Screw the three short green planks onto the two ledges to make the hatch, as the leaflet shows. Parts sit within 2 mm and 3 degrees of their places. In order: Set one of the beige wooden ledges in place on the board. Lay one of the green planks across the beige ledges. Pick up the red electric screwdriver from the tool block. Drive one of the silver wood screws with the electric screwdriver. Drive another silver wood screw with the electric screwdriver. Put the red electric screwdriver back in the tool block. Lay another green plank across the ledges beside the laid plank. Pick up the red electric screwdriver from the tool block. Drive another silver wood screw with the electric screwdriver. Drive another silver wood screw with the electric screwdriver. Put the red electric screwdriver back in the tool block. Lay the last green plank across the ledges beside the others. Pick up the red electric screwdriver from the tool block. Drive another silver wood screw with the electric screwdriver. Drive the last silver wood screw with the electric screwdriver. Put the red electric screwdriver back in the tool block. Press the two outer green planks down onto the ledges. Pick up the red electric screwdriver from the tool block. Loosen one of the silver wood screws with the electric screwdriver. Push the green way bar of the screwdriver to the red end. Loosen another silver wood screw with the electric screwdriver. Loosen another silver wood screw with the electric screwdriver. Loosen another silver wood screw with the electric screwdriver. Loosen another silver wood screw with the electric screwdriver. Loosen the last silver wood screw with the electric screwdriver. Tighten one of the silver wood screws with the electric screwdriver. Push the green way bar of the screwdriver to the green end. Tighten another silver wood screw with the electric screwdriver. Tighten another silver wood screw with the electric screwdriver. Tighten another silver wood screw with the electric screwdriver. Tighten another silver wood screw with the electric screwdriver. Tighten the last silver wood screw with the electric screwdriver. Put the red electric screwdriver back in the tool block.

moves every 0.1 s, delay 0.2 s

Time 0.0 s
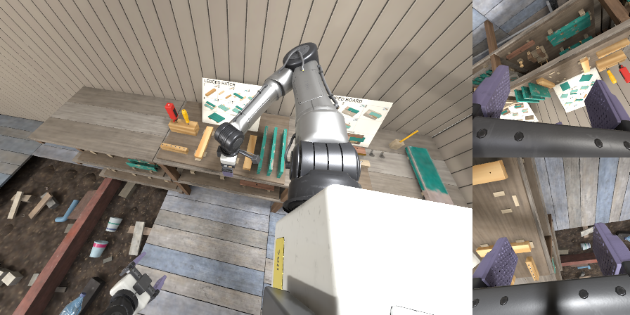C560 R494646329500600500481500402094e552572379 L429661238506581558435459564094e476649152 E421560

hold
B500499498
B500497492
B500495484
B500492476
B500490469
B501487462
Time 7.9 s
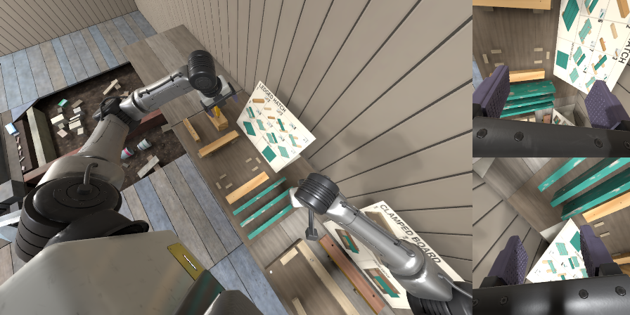C568 R554636276524597509405525484066e604594218 L483617357520596522585472546094e400604330 E541568

R467495543500485497500e469494545 L471478530507493505500
R466495542500485496500e467492543 L478484522505495504500
R466495541500486496500e465492540 L488491513503497502500
R466495539500487496500e464493536 L495496505502499501500
R470496533500489497500e469494528
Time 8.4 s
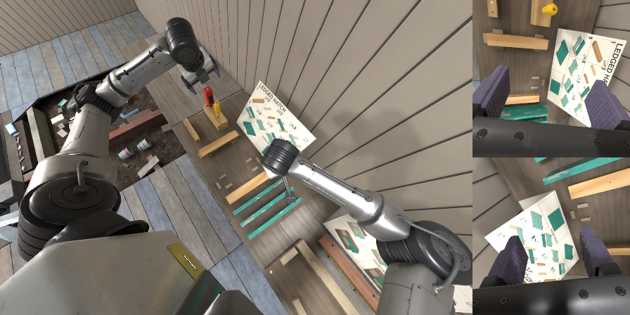C568 R535633299528595515415532459066e587588243 L469606371510594533582473551094e394594331 E541568

R478497524500491498500e478493519
R488499514497482496500
R496500505491466493500
R500500501486455491500
R500500500485452491500
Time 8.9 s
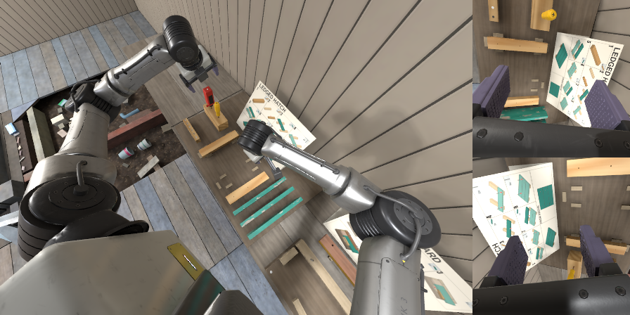C568 R525632311530594519432535436066e577585252 L469606371509593534582473551094e393594331 E541568

R500499500485452491500
R500499500485451490500
R500500500485451490500
R500500500485452490500
R500500500489465493500
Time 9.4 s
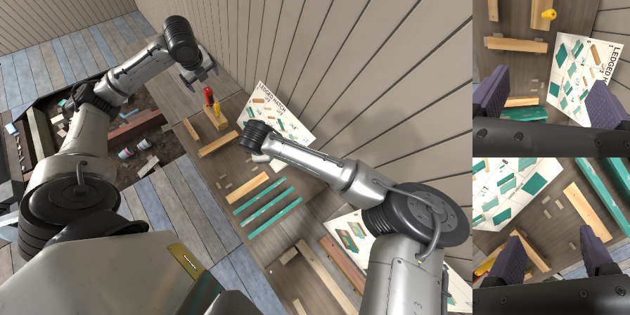C568 R525632311529594520526512404066e576573254 L469606371509593534582473551094e393594331 E541568

R500500500495484497500
hold
hold
hold
R500503500e500507500 L500503500e501504500
R500509500e500512500 L500509500e501509500
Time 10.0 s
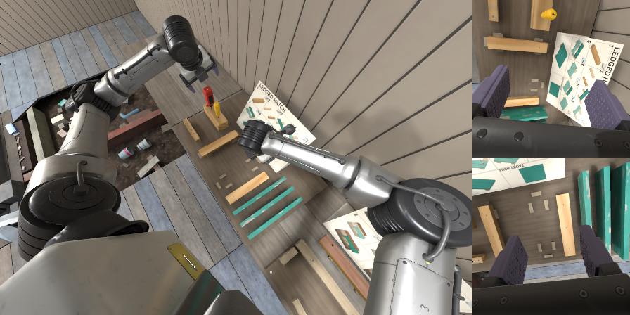C568 R525632311529594520556500417066e576570255 L469606371509594534582473551094e393594331 E541568

R500515499e500516500 L500515500e501515500
R500519500e500519500 L500519500e500518500
R500523500e499522500 L500524500e499520500
R500526500e499524500 L500526500e499522499
R500522500e500521500 L500522500e500521500
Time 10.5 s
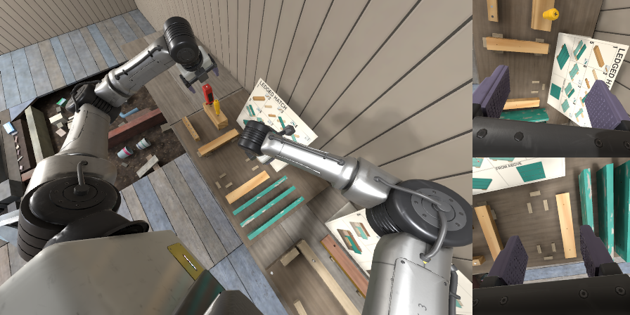C568 R525633311529594520556500417066e576572255 L469607371509594534582473551094e393595331 E541568

R500520500e500521500 L500520500e500521500
R500521500e500521500 L500520500e500521500
R500521500e500521500 L500521500e500521500
R500521500e500521500 L500521500e500521500
R500521500e500521500 L500521500e500521500
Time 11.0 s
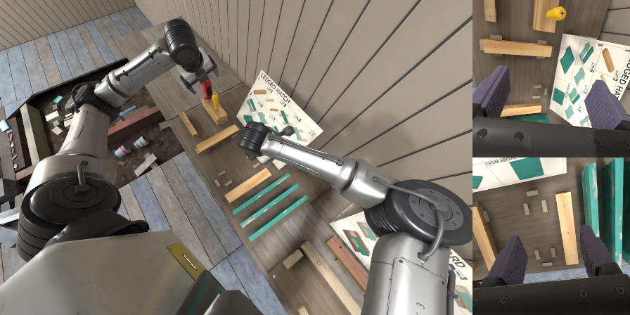C568 R525634311529594520556500417066e576572255 L469608371509593534582473551094e393595330 E541568

R500520500e500520500 L500519500e501520500
R500518500e500518500 L500518500e500519500
R500518500e500518500 L500519500e500518500
R500519500e500519500 L500519500e500519500
R500519500e500519500 L500519500e500519500
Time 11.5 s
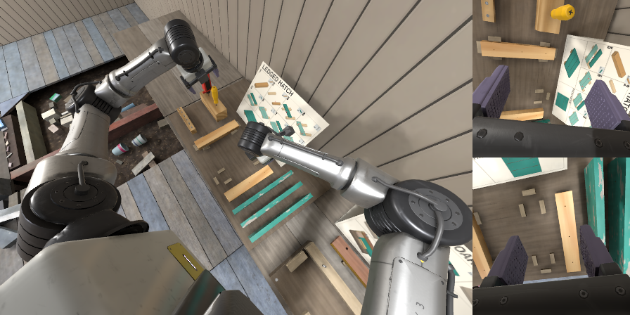C568 R525634311529594520556500417066e576573255 L469608371509593534582473551094e393596330 E541568

R500518500e500519500 L500518500e500519501
R500520500e500520500 L500520500e500520501
R500521500e500522500 L500521500e501522500
R500519500e500520500 L500519500e501520500
R500514500e500516500 L500514500e501517501
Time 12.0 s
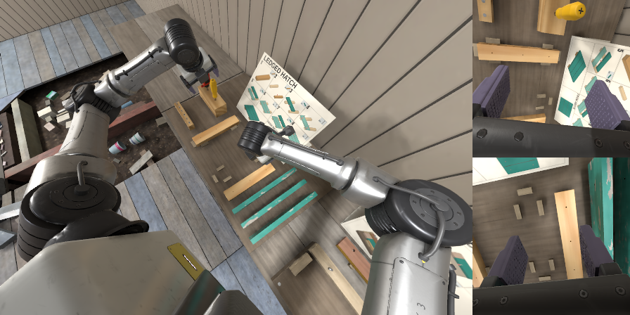C568 R525634311529594520556500417066e576572255 L469607371509594534582473551094e393594330 E541568

R500508500e500510500 L500508500e501512502
hold
hold
hold
hold
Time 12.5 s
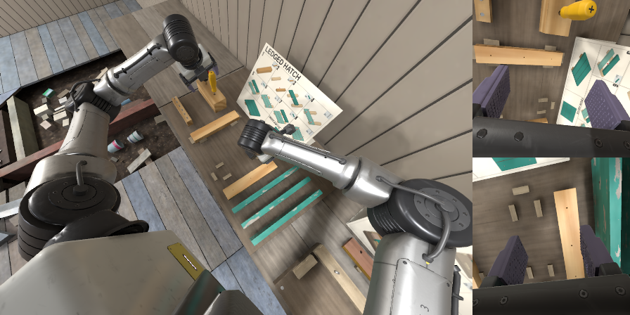C568 R525631311529594520556500417066e576571255 L469605371509593534582473551094e394594331 E541568

hold
R496511492
R491522483499500500500
R487531476
R485537473
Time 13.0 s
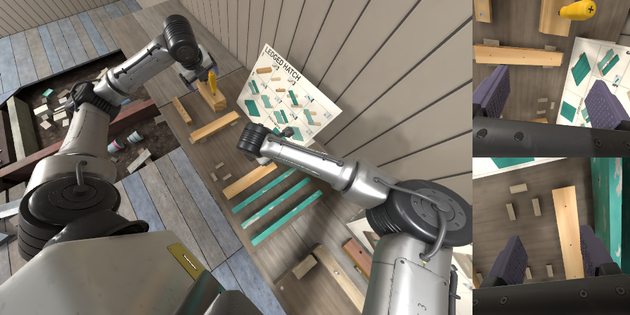C568 R523636307529594519556500417066e576574254 L469606371509593534582473551094e393594331 E541568

R486541476
R489541482
R494535489
R498526495
R500514499
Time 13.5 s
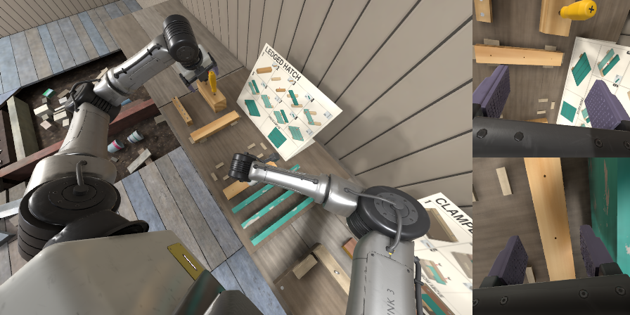C568 R517657296529594519556500417066e574587254 L469606371509594534582473551094e394594331 E541568

R500505500
hold
hold
R500510501
R500519501
R500520500
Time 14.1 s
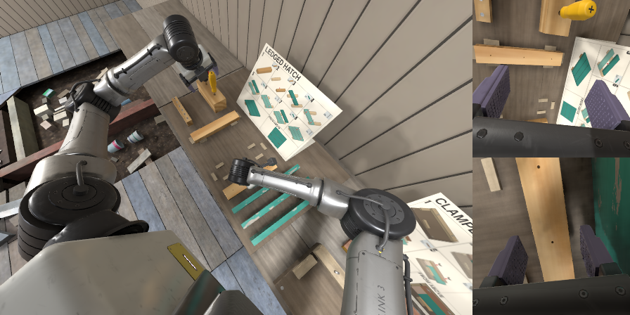C568 R517661296529594519556500417066e572590253 L469606371509593534582473551094e393594331 E541568

R500516500501500500500
R500509500
R500503500
hold
R500500500500500500473
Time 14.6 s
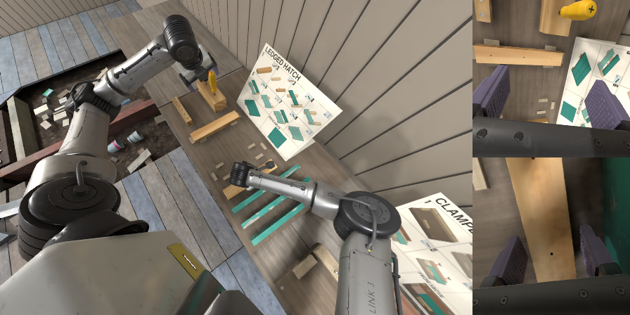C568 R517669296529594520556500417066e571595253 L469606371509594534582473551094e393594331 E541568

hold
hold
hold
hold
hold
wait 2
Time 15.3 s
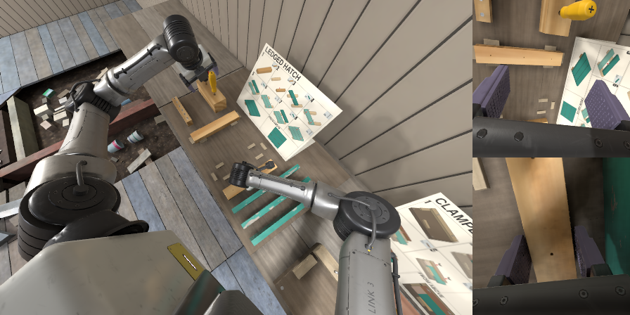C568 R517669296529594520556500417048e571595253 L469606371509594534582473551094e393594331 E541568

hold
hold
R499488502
R497477507
R489480522
R481490536
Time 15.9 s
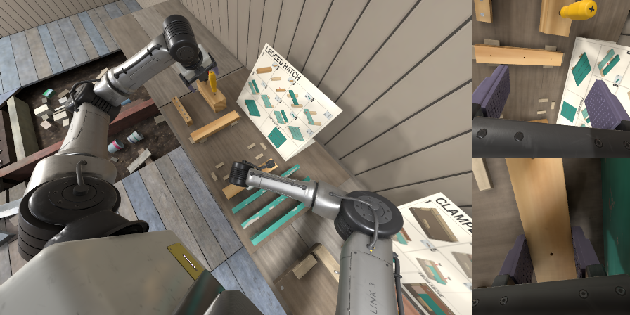C568 R517664297529594520556500417048e571592254 L469606371509594534582473551094e393594331 E541568

R476496542
R478500540e463500516
R485507529
R492513517
R496511507
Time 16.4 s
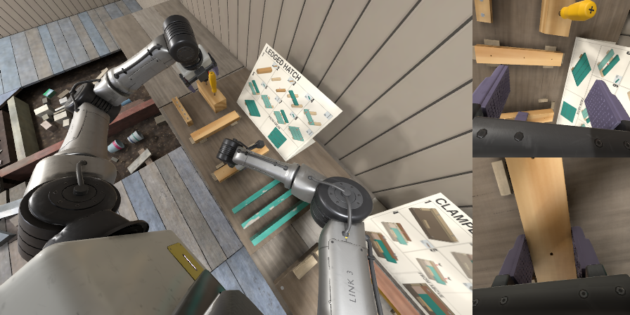C568 R506663316529594519555500417048e554592261 L469606371509593534582473551094e393594331 E541568

hold
hold
R501499500
hold
R500502500
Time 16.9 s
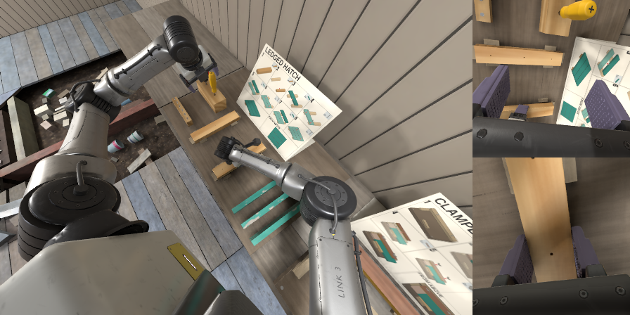C568 R505666318529594520556500417048e552594261 L469606371509593534582473551094e393594331 E541568

R500504500
R500507500
R500509500
hold
R500501500
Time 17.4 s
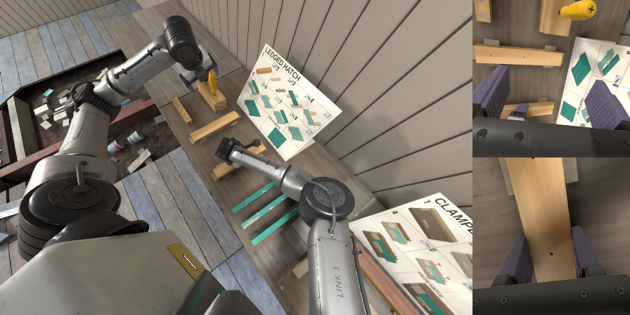C568 R506669318529594520556500417048e551595261 L469606371509594534582473551094e393594331 E541568

hold
hold
R500501500500500500518
hold
hold
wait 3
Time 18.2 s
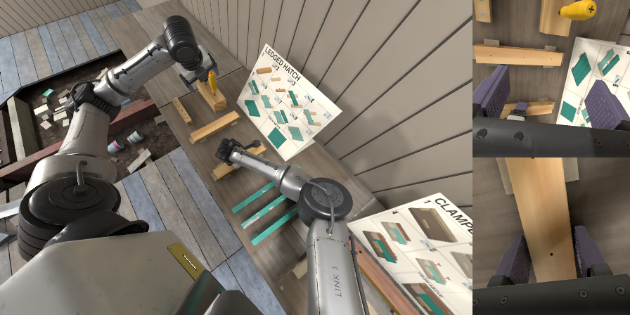C568 R506670318529594520556500417064e551596261 L469606371509594534582473551094e393594331 E541568

R500492500
R500479500
R500466499
R501457497
R503456489499500501476e518472501
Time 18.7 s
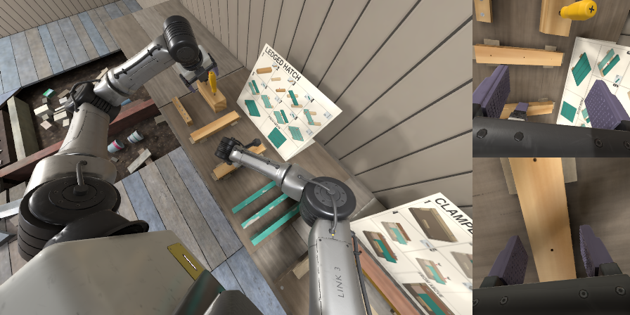C568 R505664318529594520556500417066e553592262 L469606371509594534582473551094e393594331 E541568

R506461477
R510472464
R512486455
R513496451
R512500450
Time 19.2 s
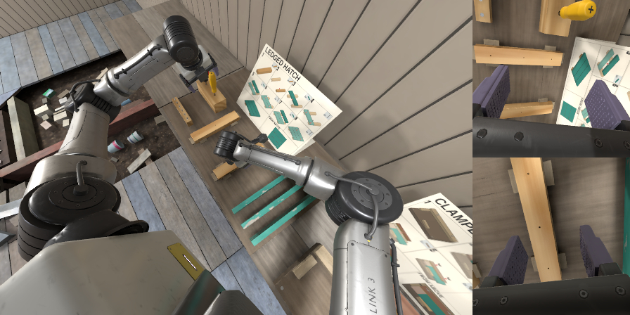C568 R509644306528594520556501417064e567581258 L469606371509593534582473551094e393594331 E541568

R512501451498500501500
R512502452
R511502459
R508501469
R504501481
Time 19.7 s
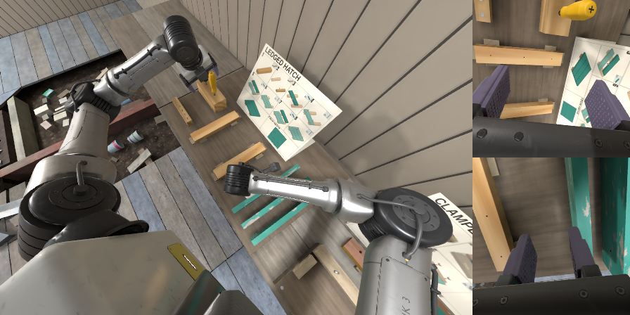C568 R515643280527594519556500417042e581581250 L469606371509594534582473551094e393594331 E541568

R501501492
hold
hold
R504511502
R507522504
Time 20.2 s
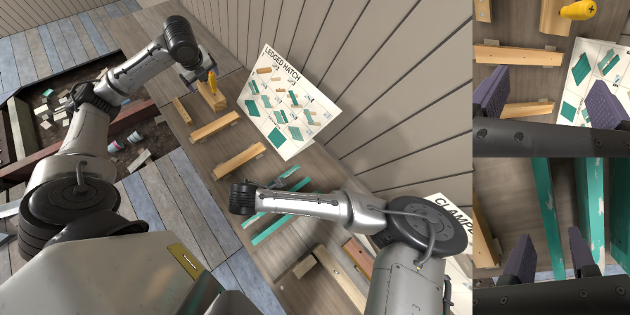C568 R517643273527594518556500417042e583582249 L469606371509594534582473551094e393594331 E541568

R508526504
R508526505
R507523504
R505517503
R503509501
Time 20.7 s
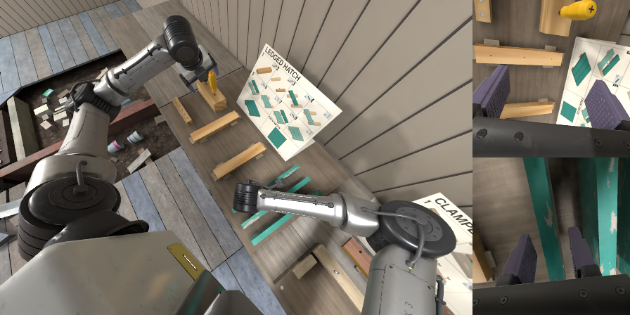C568 R521655275527595518556500417042e584588246 L469606371509593534582473551094e393594331 E541568

hold
hold
R499500501500500501468
hold
R500500500500500500500
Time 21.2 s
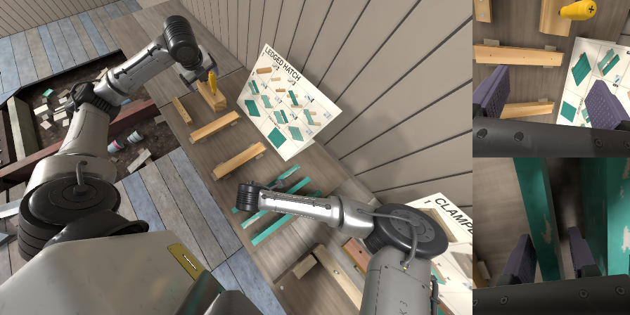C568 R522659276527595518556500417042e584590245 L469606371509593534582473551094e393594331 E541568

hold
hold
hold
hold
hold
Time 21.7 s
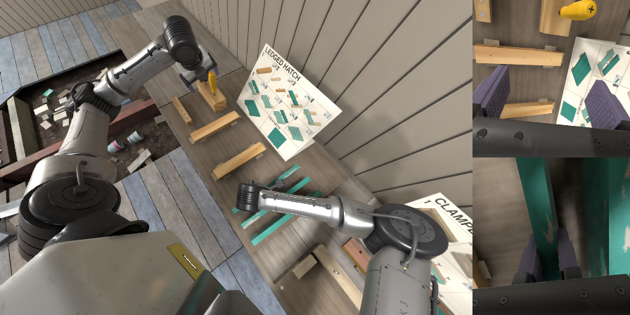C568 R522659276527595518556500417018e584590245 L469606371509594534582473551094e393594331 E541568

hold
hold
hold
R500485500
R500469500
R501456501
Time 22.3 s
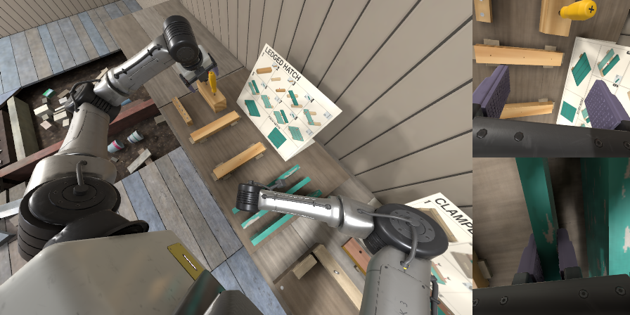C568 R522658276527595518556500417018e584588245 L469606371509594534582473551094e393594331 E541568

R501449502500499498500
R500452504499496495500
R499461508499492492500
R499477511498488489500
R500490513498487487500
